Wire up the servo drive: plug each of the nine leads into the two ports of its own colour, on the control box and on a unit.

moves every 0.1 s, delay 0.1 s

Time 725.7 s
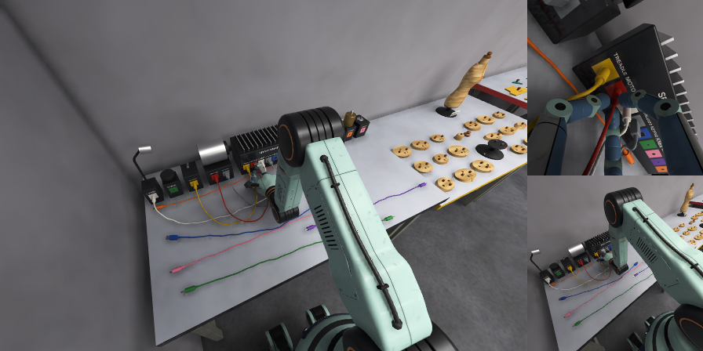C549 R494656398461518590573447542016t500482644i515506645m487503645e522559328

Rt500503503i503504502m502503502
Rm505502501
Rt500503500i499501501
hold
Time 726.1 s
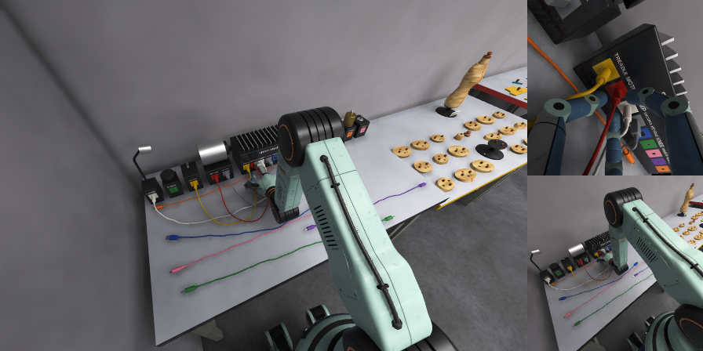C549 R494657398461518590573447542024t500481647i521511646m484507647e522560328

hold
Rt500499500m498503500
hold
Rm498502500
hold
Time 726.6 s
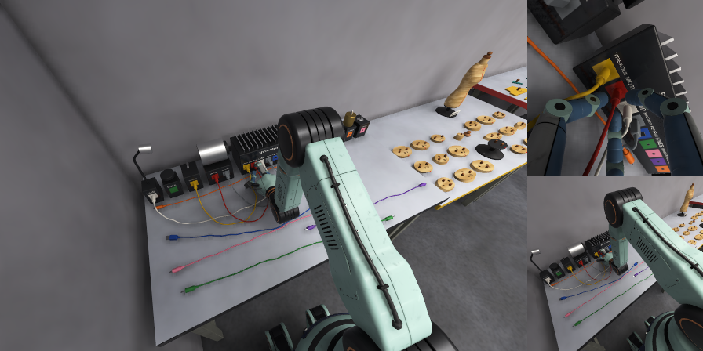C549 R494657398461518590573447542024t500481647i520511647m484509647e522559328

hold
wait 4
R501497499
R502492498
R503484496
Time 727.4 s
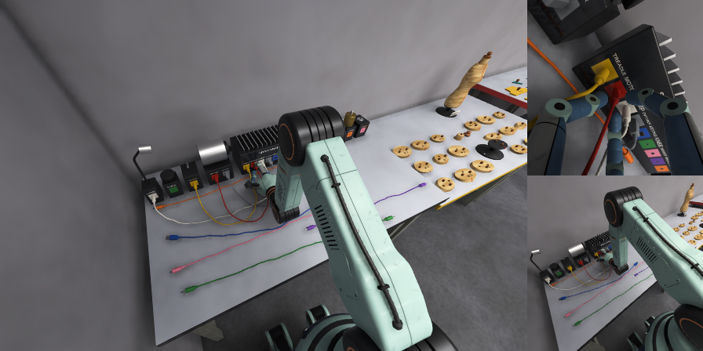C549 R495656398461518590573447542025t500481647i520511647m483508647e523559328

R504477493
R507473487499499499500
R508472481498497499500
R500475476495493498500
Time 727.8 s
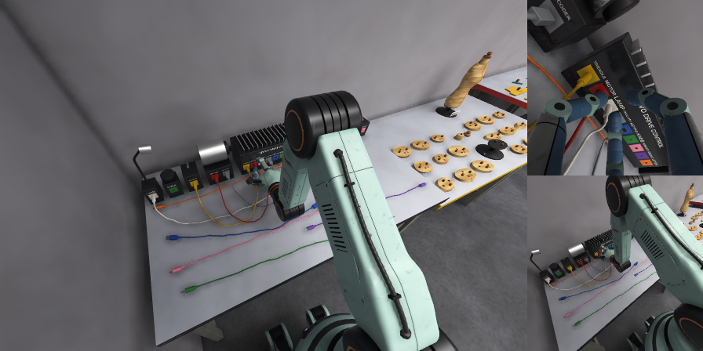C549 R497645393460519590573447543025t500481647i520511647m483509647e525550323

R489480472492489496500
R481487471491488495500
R476491473492489496500
R473493473492489497500
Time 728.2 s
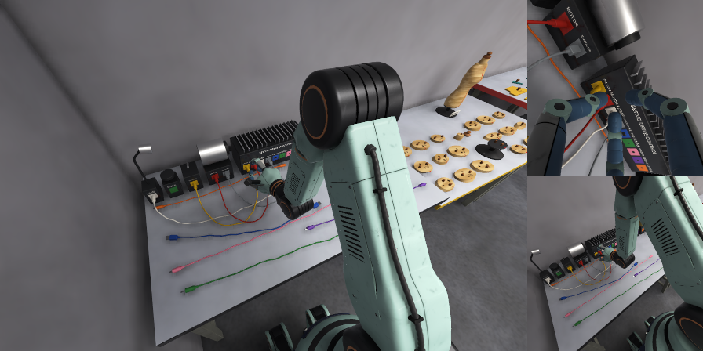C549 R491638381449531580562448559025t500481647i520511647m484509647e529535313

R473494473492490496500
R473494471492490496500
R474495470493489497500
R475497470494488496500
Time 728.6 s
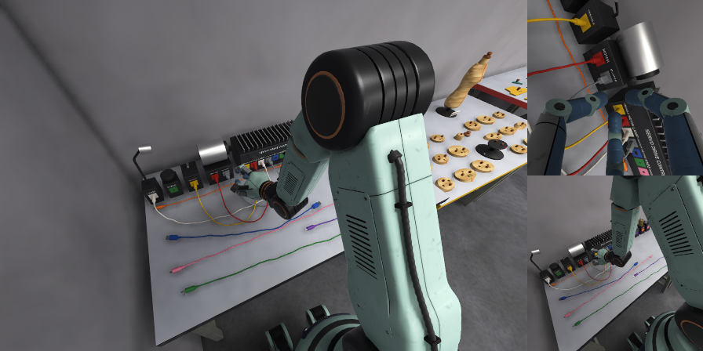C549 R479635368440542568549453573025t500481647i520511647m484509647e528527303

R478498470495487496500
R480499469496486496500
R482500467497485496500
R482502467498485496500
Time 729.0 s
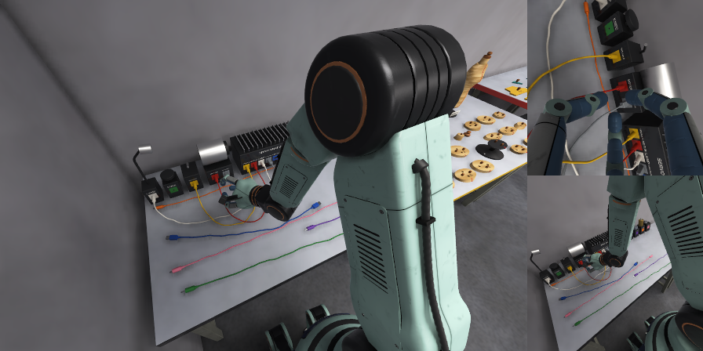C549 R469635354431550552531455584025t500481647i520511647m483509647e527522296

R482503467498486497500
R482505466497486497500
R484507467497486496500
R485508466498485496500
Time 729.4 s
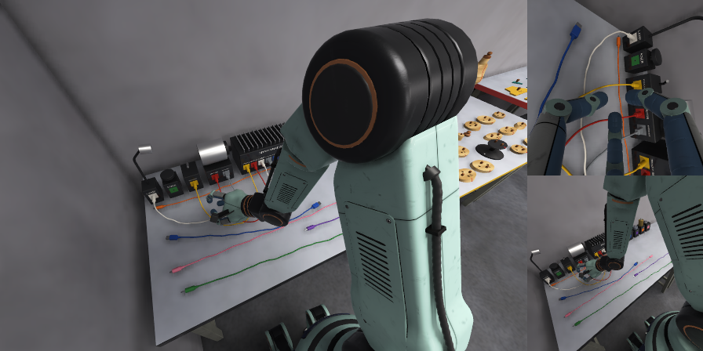C549 R462637338425556535510457590025t500481647i520511647m483509647e526520293

R485508465498485496500
R486508465498485496500
R487507464498485496500
R489508464498485497500
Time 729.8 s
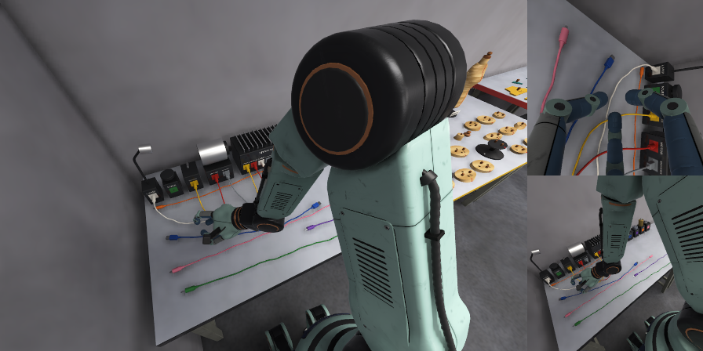C549 R455640323423561517487459590025t500481647i520511647m483509647e523520291

R491509464498485498500
R494510463499486499500
R498510462500487499500
R500511464500488499500
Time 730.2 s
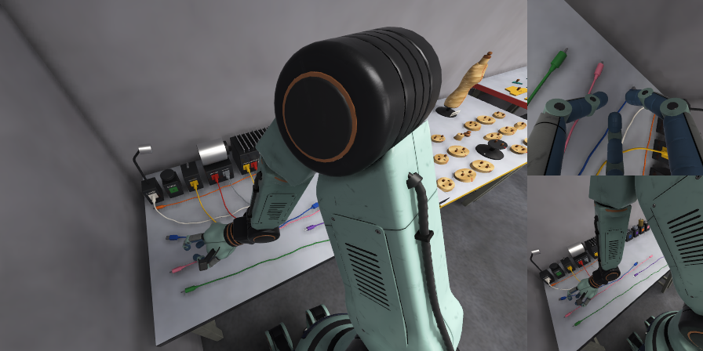C549 R452645306423564499467461586025t500481647i520511647m483509647e520521290

R500514465500488499500
R499518468499486499500
R497522472499485499500
R496522484500490499500
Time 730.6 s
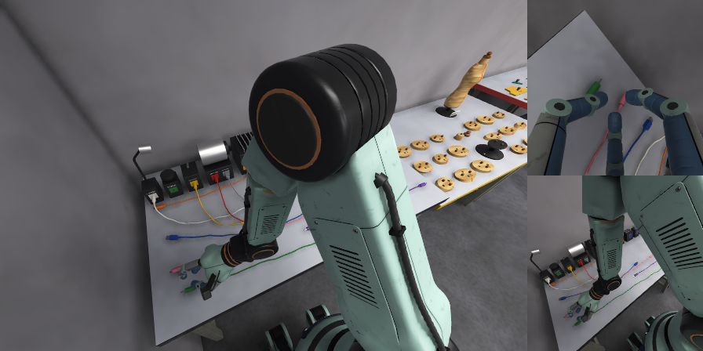C549 R452652290426565484450462578025t500481647i520511647m483509647e514524292

R495521493500494499500
R497515498
R499509500
R500504501
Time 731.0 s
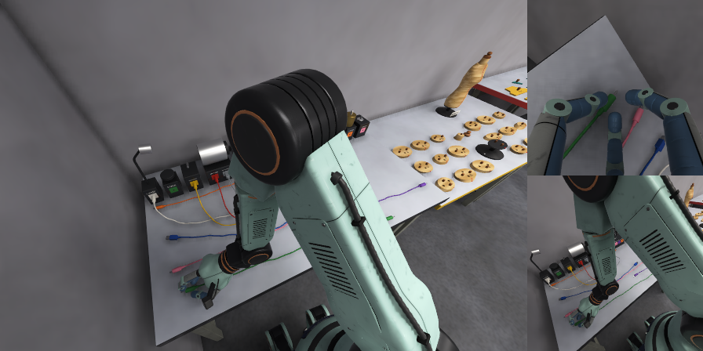C549 R450659287428566478444463574025t500481647i520511647m483509647e507532297

hold
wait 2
R500501500
R499501501
R498502502500499500500
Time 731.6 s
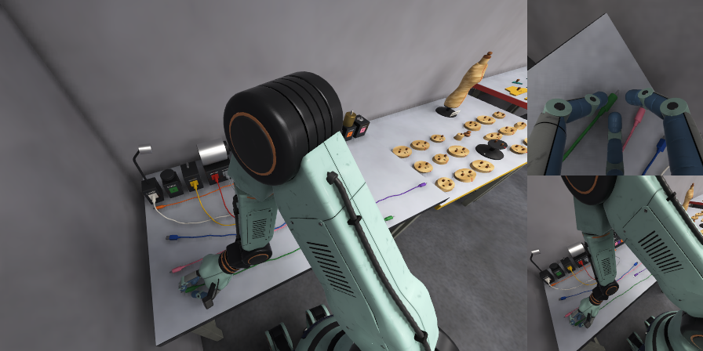C549 R450660287428566478444463574025t500481647i520511647m483509647e506533298

R497503502500498500500
R496504501500498500500
R496505500500498500500
R497504499
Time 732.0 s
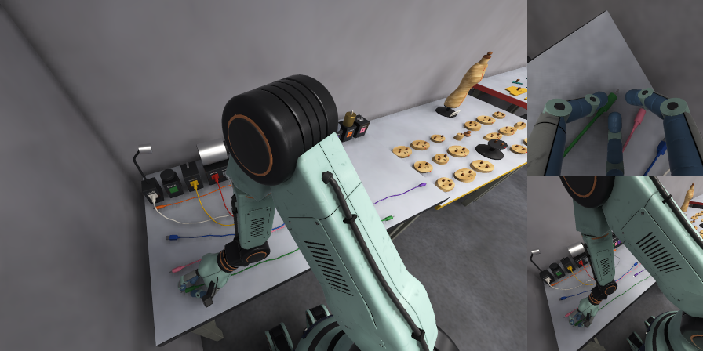C549 R449661288428566477442463572025t500481647i520511647m483509647e505534298

R497504500
R498503500
R499502500
R500501500
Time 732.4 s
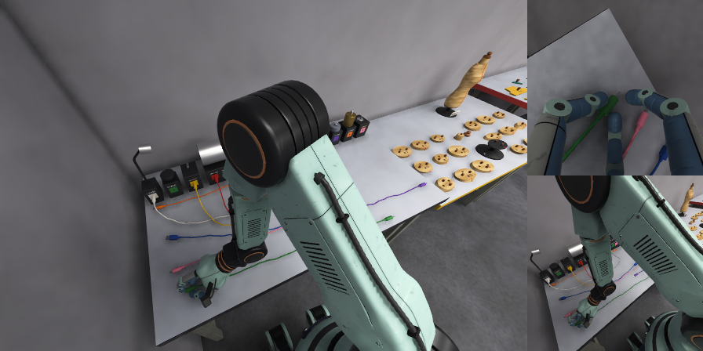C549 R448663288429566476441463572025t500481647i520511647m483509647e504536299

hold
hold
Rt500504500m505498500
hold
Rt500503500m504498500
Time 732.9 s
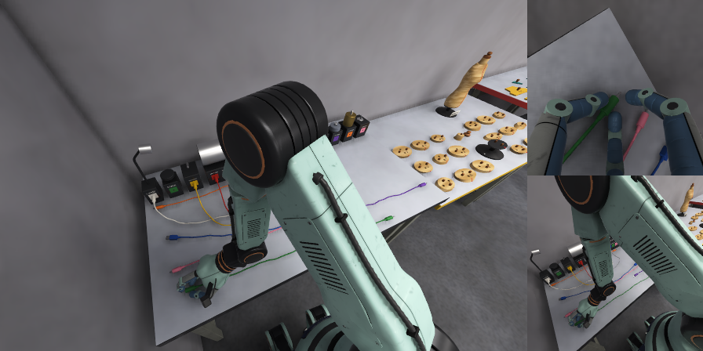C549 R448663288429566476441463572022t500483647i520511647m485508647e503536299

hold
hold
Rm502498499
hold
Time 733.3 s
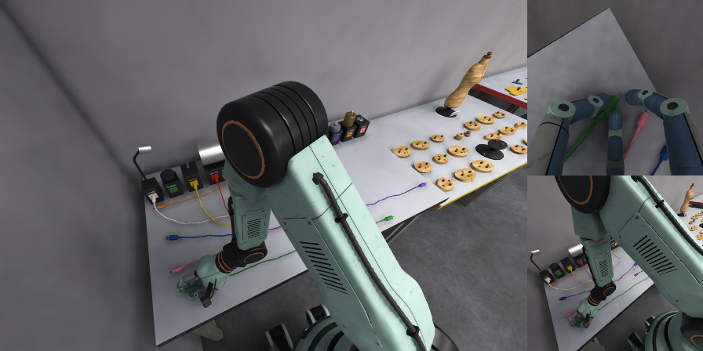C549 R448663288429566476441463572020t500485647i520511647m488508647e503536299

Rm503497499
hold
hold
R500501500t500501499m502498499
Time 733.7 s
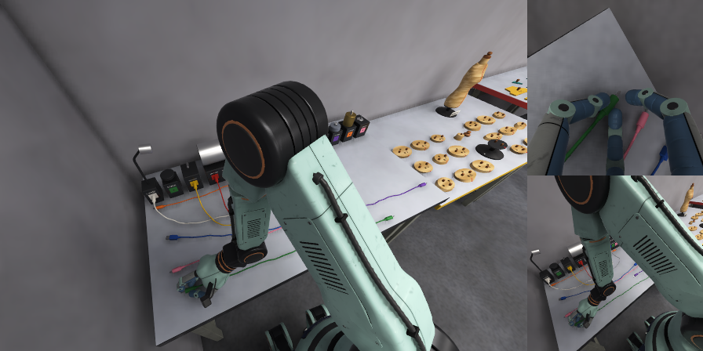C549 R448663288429566476441463572019t500484647i520511647m489506647e503536299

Rt500502499m501498499
R500501500m500499498
R500501501t500503499m498499499
hold
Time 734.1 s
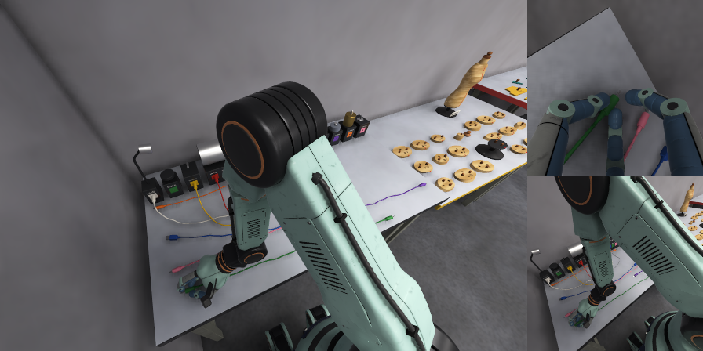C549 R448664288429566476441463572018t500484647i520511647m489507646e503536300

R500501500
hold
hold
R500499500
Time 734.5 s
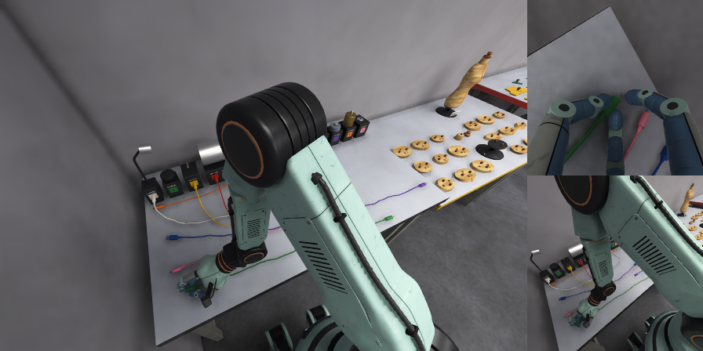C549 R448664288429566476441463572018t500486646i520511647m488508646e503536300

R500496501
R500493502500502501500
R499491503500504501500
R496492508500505500500
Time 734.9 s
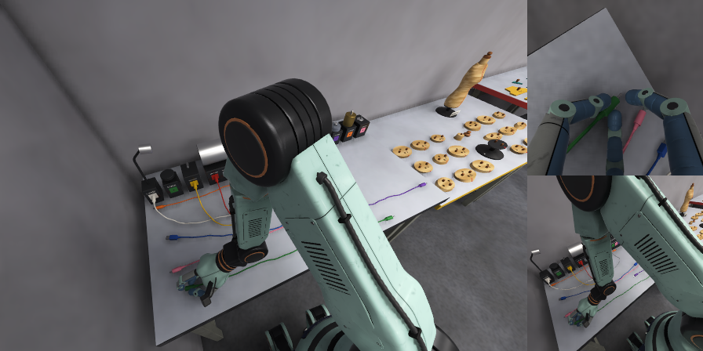C549 R448662288428565478443462573019t500486646i520511647m487507646e504535299

R493493513500507500500
R492495515500508500500
R491496515500507500500
R491496515500507500500
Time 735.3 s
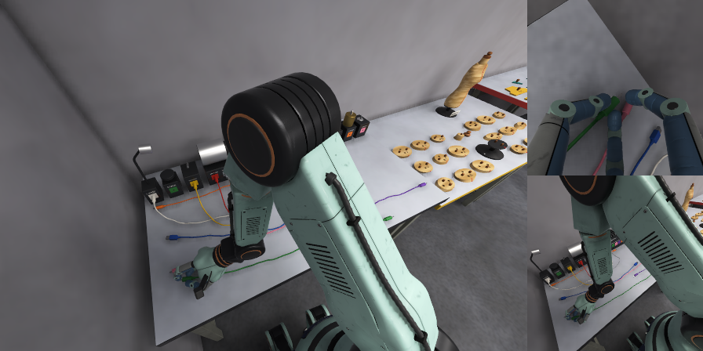C549 R445659294426565485451462579019t500486646i520511647m487507646e506533297

R491497514500507500500
R490498514500507500500
R490499514501507500500
R491500514501507500500
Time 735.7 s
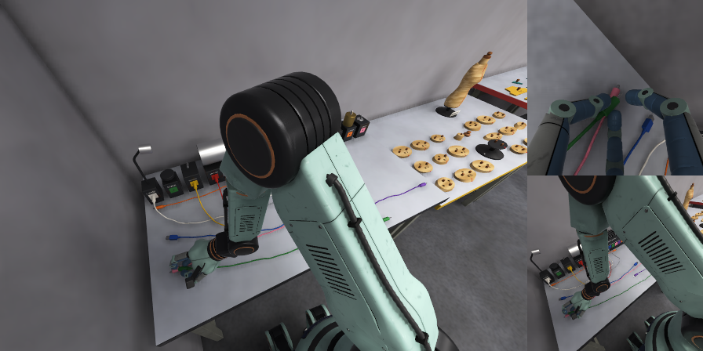C549 R440658301425565493459462583019t500486646i520511647m487507646e505532296

R491501515500506500500
R491500516500505500500
R491499516500504500500
R491499515500504500500
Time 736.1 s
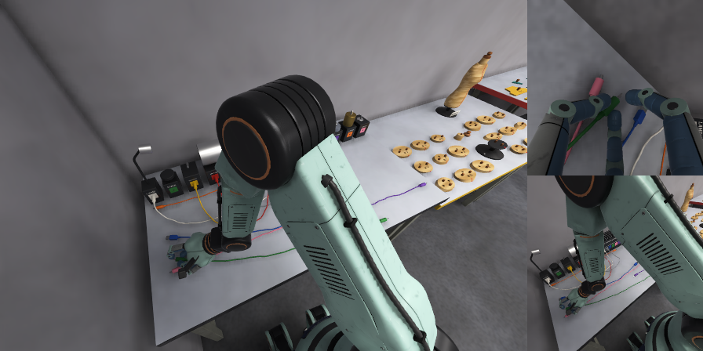C549 R436658308424565499466462586019t500486646i520511647m487507646e504533296

R491500515500505500500
R490501514500504500500
R490500514500504500500
R490500514500504500500t500498501m503500501
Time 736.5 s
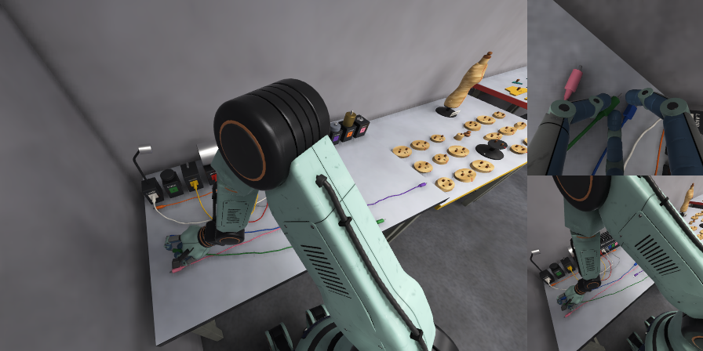C549 R432658314425566503471463588019t500486646i520511647m487507646e503534297

R490500514501503501500t500497501m504500501
R490501514501503500500t500496501m505499501
R490501515500503500500t500499500m502499500
R490502515500502500500t500501500m499500500
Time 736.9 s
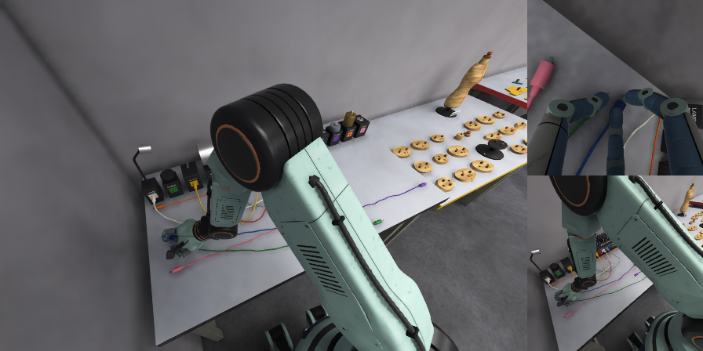C549 R427658321425565507476462589019t500482647i520511647m490507647e502536298

R491503513500502500500m498500499
R493503511500502500500t500502500
R494501509500502500500
R496501506500502500500
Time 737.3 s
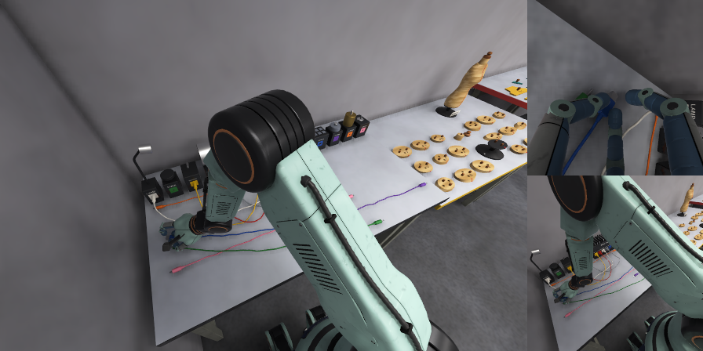C549 R424659326425565509478462590018t500484647i520511647m489506646e500539300

R498502503
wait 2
R500500500
hold
Rt500496500m495503500
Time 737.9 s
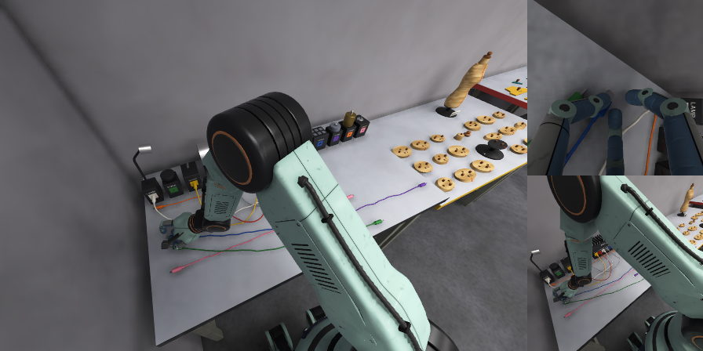C549 R423660327425565510480462590018t500485647i520511647m489507646e500540300

hold
hold
hold
hold
hold
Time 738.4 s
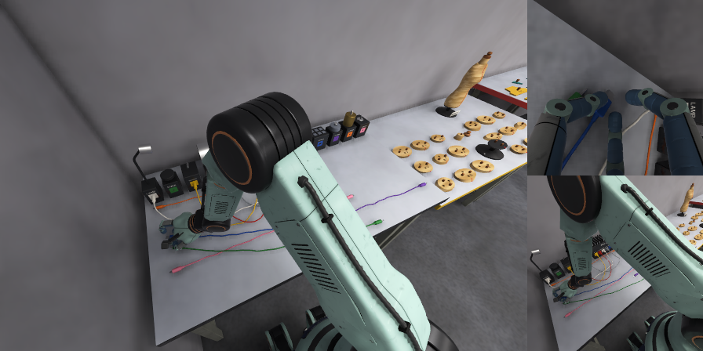C549 R423660327425565510480462590025t500481647i520511647m484509646e500540300

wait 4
R501500499
R502499498
R503498496500499500500
R505497494500498500500
R507497493500497500500
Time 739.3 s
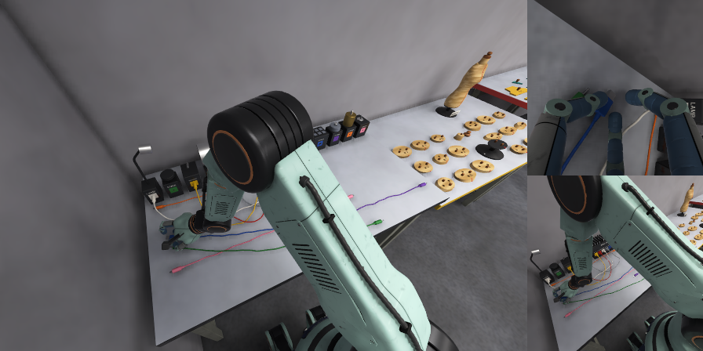C549 R424660326425565510479462590025t500481647i520511647m484509646e500539300

R508497491500497500500
R508499490500497500500
R507501491
R508502491
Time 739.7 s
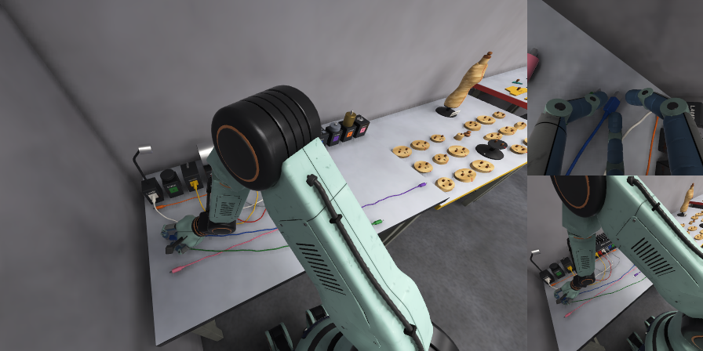C549 R427658323425565507475462589025t500481647i520511647m484509646e502537299

R507501491
R506502492
R505502494
R503502497
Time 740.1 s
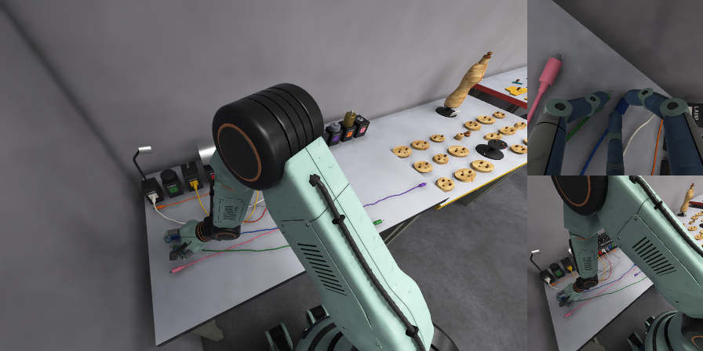C549 R430659319425565507475462589025t500481647i520511647m484509646e502536299

R502500499
R501500499
hold
hold
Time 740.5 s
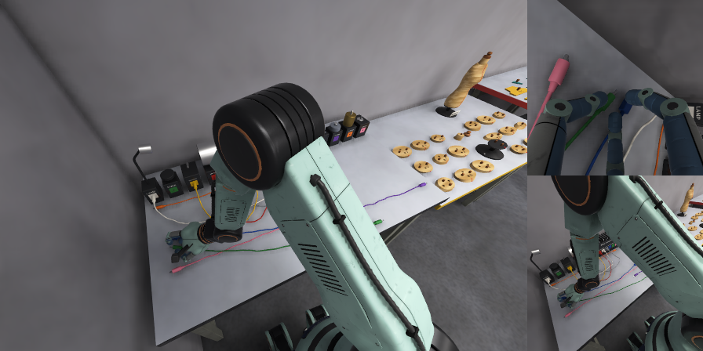C549 R431660318425565507475462589025t500481647i520511647m484509646e502536299

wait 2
R500501501
R499502501
R498503502500501500500
R498505501
R498506500
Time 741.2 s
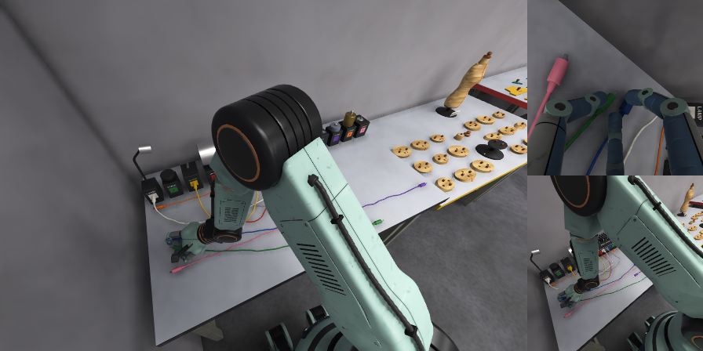C549 R431660318425565507475462589025t500481647i520511647m484509646e502537299

R498506500
R499504500
R499502500
R500501500
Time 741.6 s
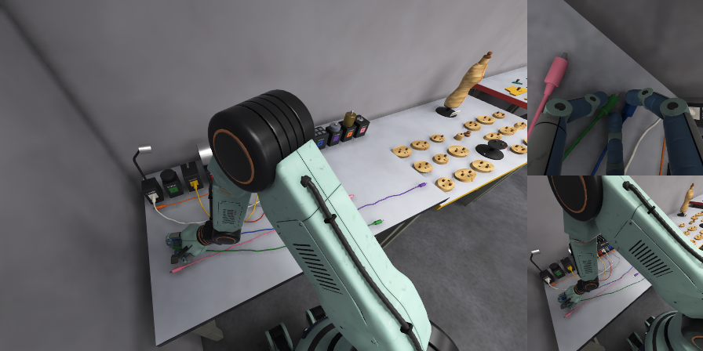C549 R430663318425565507476462589025t500481647i520511647m484509646e500539300

R500501500
hold
hold
Rt500506500m504497500
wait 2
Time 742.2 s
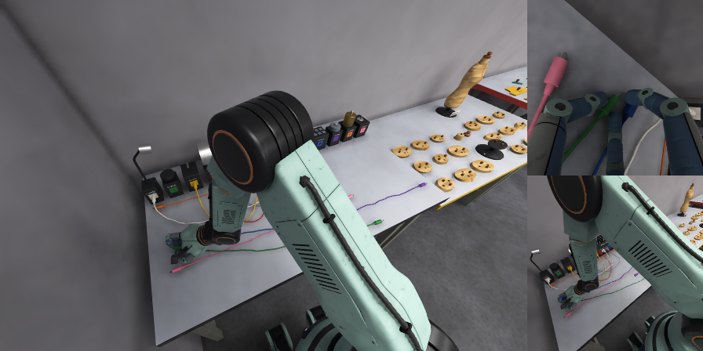C549 R430663318425565507476462589024t500482647i520511647m484509647e500539300

Rm502499500
hold
Rt500500499m502499500
Rt500500498m503499499
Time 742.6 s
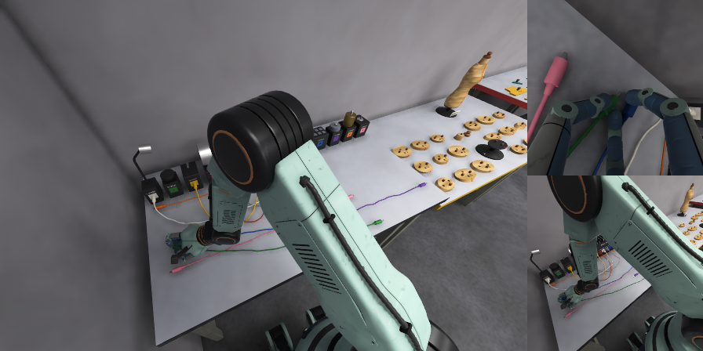C549 R430663318425565507476462589018t500486647i520511647m487507647e500539300

hold
Rt500501498m503498499
Rt500501500m501499500
Rt500501501m499500500
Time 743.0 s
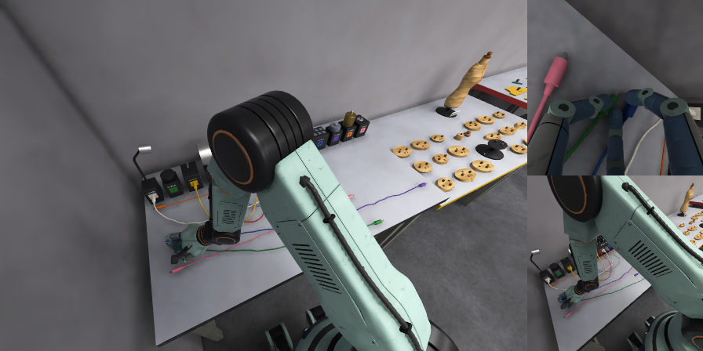C549 R430663318425565507476462589017t500486645i520511647m490507646e500539300

Rt500500503m497500500
Rt500500503m496501500
R500501500m496500501
R499502500m499500501
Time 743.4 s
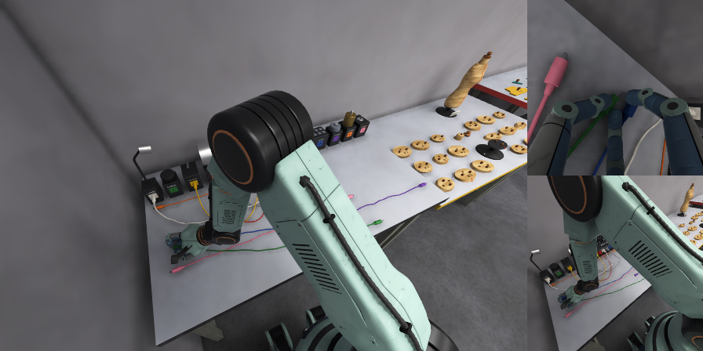C549 R430663318425565507476462589018t500486648i520511647m488507646e500539300

R499502500t500500499m501500500
R500502500t500500497m503499500
Rt500500495m504498499
Rt500500494m505497499
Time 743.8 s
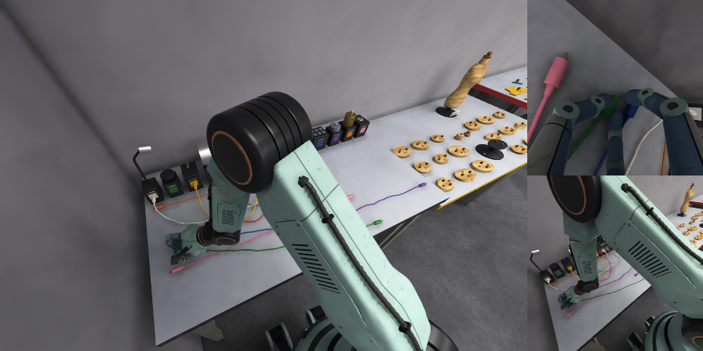C549 R430664318425565507476462589019t500486647i520511647m487508647e500540300

R500501500m504496498
Rt500502499m503496498
Rt500503504m500496498
hold
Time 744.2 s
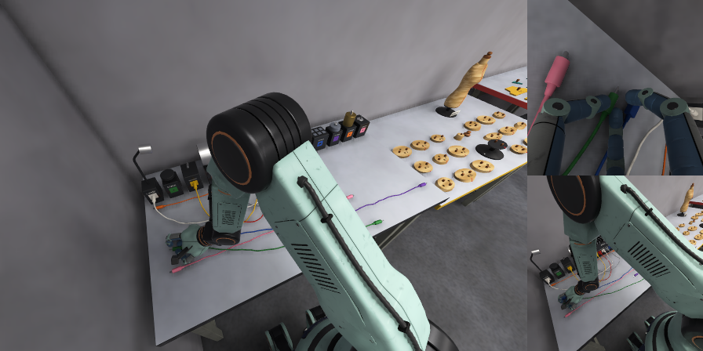C549 R430664318425565507476462589017t500485643i520511647m490507646e500540300

R500499500m497500500
R500498500m496500501
R500497500m495499501
R500496500m497498501
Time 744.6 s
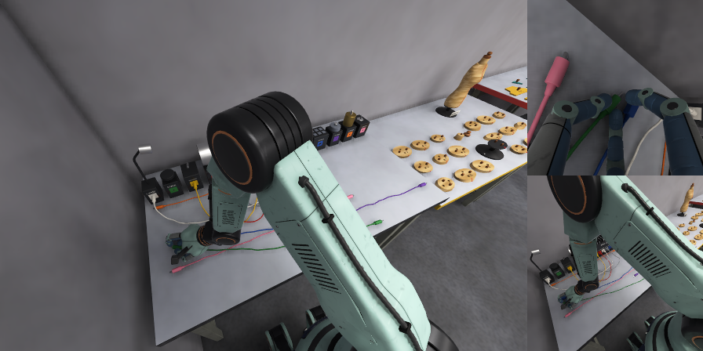C549 R430663318425565507476462589018t500487647i520511647m488508647e500539300

R500495500m500497500
R500495500m502499500
Rm503501499
hold
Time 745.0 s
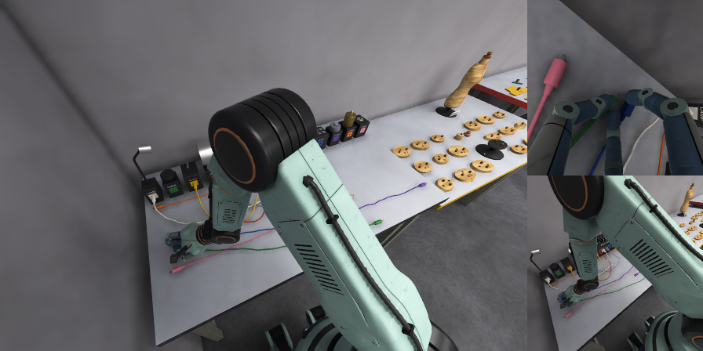C549 R430661318425565507476462589018t500488647i520511647m486505647e501538299

hold
R500499500500501498500
R500497500501502496500
R500494499501503494500
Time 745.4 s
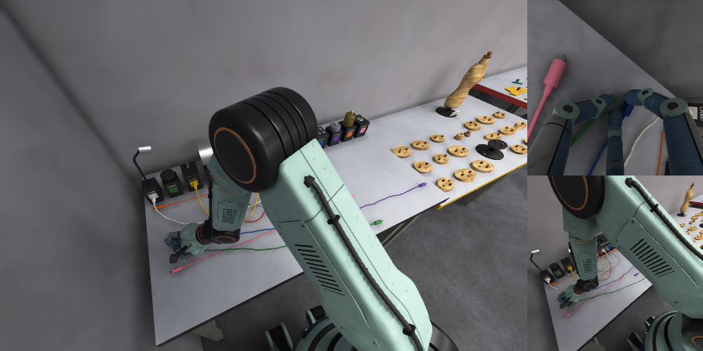C549 R430661318426566508476463589017t500488647i520511647m488507647e501537299

R499492499501504492500
R498492500501506489500
R498493500500508486500
R497495500499508486500
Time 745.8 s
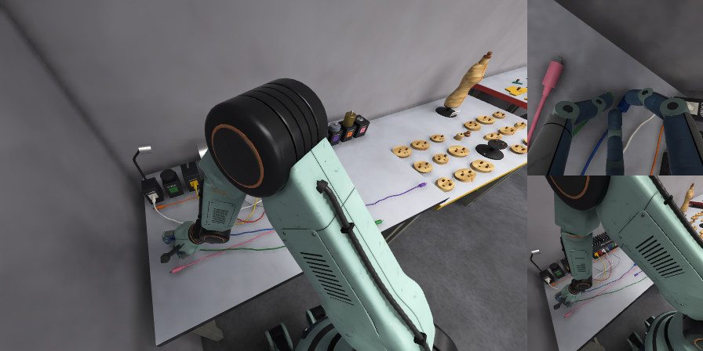C549 R430658318435575513477464590017t500488647i520511647m488507647e502532293

R497495501498509486500
R498496501497509487500
R497496499497508489500
R497496501497508489500
